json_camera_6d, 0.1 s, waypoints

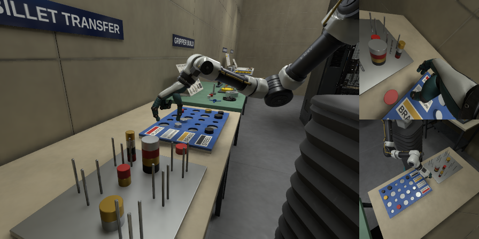R -43 -7 683, -2 98 22, -100 -2 -4, 60, tips 15 10 124, 24 85 125, 6 85 125, -10 41 66, -22 39 60. Base. Camera 339, 3 -94 -34
{"arm": {"position": [-0.043, -0.007, 0.683], "rotation": [0.038, 0.220, -0.975, -0.999, -0.015, -0.042], "gripper": 0.060, "thumb": [0.015, 0.010, 0.124], "index": [0.024, 0.085, 0.125], "middle": [0.006, 0.085, 0.125], "ring": [-0.010, 0.041, 0.066], "little": [-0.022, 0.039, 0.060]}, "base": [0.000, 0.000, 0.000]}

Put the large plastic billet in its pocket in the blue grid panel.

{"arm": {"position": [0.003, 0.051, 0.672], "rotation": [-0.104, 0.312, -0.944, -0.994, -0.060, 0.089], "gripper": 0.061, "thumb": [0.015, 0.009, 0.124], "index": [0.024, 0.085, 0.125], "middle": [0.006, 0.086, 0.125], "ring": [-0.010, 0.041, 0.065], "little": [-0.021, 0.039, 0.059]}, "base": [0.000, -0.001, 0.000]}
